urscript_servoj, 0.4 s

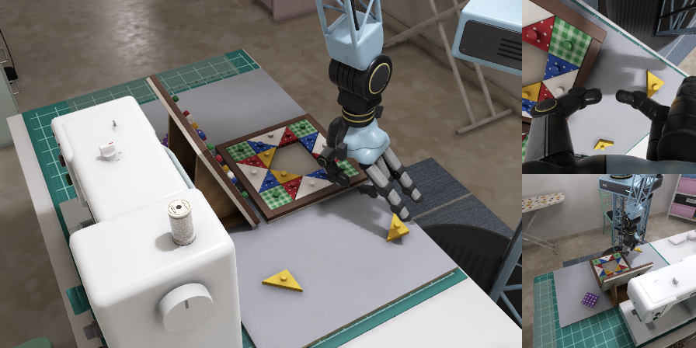R joints -52 60 -5 137 -28 -16 -101, 287 266 71, -7 0 -100, -100 5 7, 21, tips 0 -23 158, 30 122 159, 0 21 161, -30 124 157. Torso joints 671. Camera 7 1019 863, 41 -60 -69, -84 -55 -2
servoj([-0.9053, 1.0434, -0.0795, 2.3908, -0.4830, -0.2753, -1.7611])
rq_move(220)
set_thumb([0.000, -0.023, 0.158])
set_index([0.030, 0.122, 0.159])
set_middle([0.000, 0.021, 0.161])
set_ring([-0.030, 0.124, 0.157])
set_torso([0.671])

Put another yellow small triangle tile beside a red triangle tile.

servoj([-1.1041, 1.0850, -0.0526, 2.4659, -0.3135, -0.3893, -1.6982])
rq_move(219)
set_thumb([0.000, -0.024, 0.157])
set_index([0.030, 0.125, 0.156])
set_middle([0.000, 0.021, 0.160])
set_ring([-0.030, 0.124, 0.158])
set_torso([0.672])
